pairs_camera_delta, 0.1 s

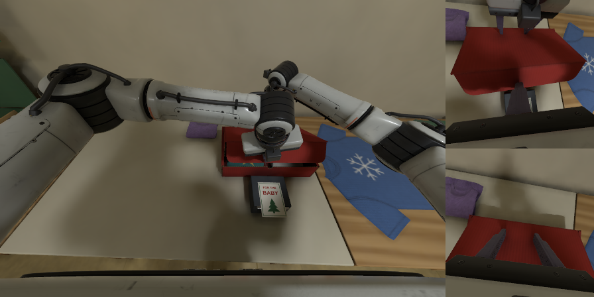R 162 -99 642, 0 37 93, 100 1 0, 76. L 146 30 486, 23 34 91, 97 -15 -19, 0. Base. Head 0 50. Camera 551, 0 -64 -76

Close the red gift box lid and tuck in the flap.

R: position x=+1 y=+5 z=+3 rotation rx=-0.5 ry=-0.1 rz=+0.4 | L: position x=+0 y=+4 z=+7 rotation rx=+0.1 ry=+0.0 rz=+0.0 | base forward=+0 left=+0 turn_left=+0.0 | head pan=+0.0 tilt=-0.1
